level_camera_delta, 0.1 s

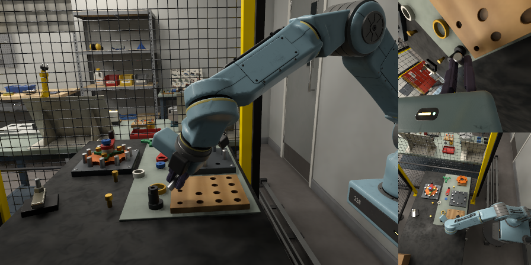R -49 255 542, -35 87 35, 77 48 -42, 13. Base. Camera 318, -1 27 96, 100 3 0

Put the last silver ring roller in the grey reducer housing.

R504500507504496499487
